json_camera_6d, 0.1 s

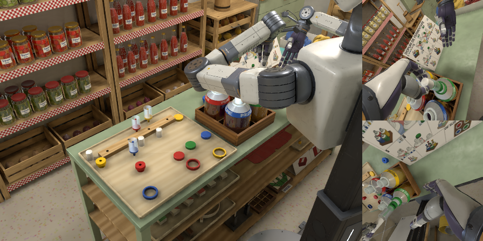R 487 -300 1541, -48 76 -44, -2 50 87, 96, tips 15 -12 123, 21 106 124, 4 106 125, -13 107 122, -28 104 102. L 347 -255 1388, 1 81 59, 3 59 -81, 17, tips 15 -26 124, 24 -60 125, 7 -57 125, -10 -43 56, -22 -42 51. Base. Camera 963, 0 -80 -61
{"right": {"position": [0.487, -0.300, 1.541], "rotation": [-0.877, -0.423, 0.228, -0.016, 0.498, 0.867], "gripper": 0.096, "thumb": [0.015, -0.012, 0.123], "index": [0.021, 0.106, 0.124], "middle": [0.004, 0.106, 0.125], "ring": [-0.013, 0.107, 0.122], "little": [-0.028, 0.104, 0.102]}, "left": {"position": [0.347, -0.255, 1.388], "rotation": [0.999, -0.029, 0.018, 0.032, 0.592, -0.806], "gripper": 0.017, "thumb": [0.015, -0.026, 0.124], "index": [0.024, -0.060, 0.125], "middle": [0.007, -0.057, 0.125], "ring": [-0.010, -0.043, 0.056], "little": [-0.022, -0.042, 0.051]}, "base": [0.000, 0.000, 0.000]}

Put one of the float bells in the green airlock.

{"right": {"position": [0.487, -0.300, 1.541], "rotation": [-0.877, -0.423, 0.228, -0.015, 0.498, 0.867], "gripper": 0.096, "thumb": [0.015, -0.012, 0.123], "index": [0.021, 0.106, 0.124], "middle": [0.004, 0.106, 0.125], "ring": [-0.013, 0.107, 0.122], "little": [-0.028, 0.104, 0.102]}, "left": {"position": [0.347, -0.255, 1.389], "rotation": [0.999, -0.030, 0.018, 0.032, 0.599, -0.800], "gripper": 0.003, "thumb": [0.016, -0.036, 0.123], "index": [0.023, -0.055, 0.124], "middle": [0.006, -0.054, 0.124], "ring": [-0.011, -0.042, 0.057], "little": [-0.022, -0.042, 0.051]}, "base": [0.000, 0.000, 0.000]}
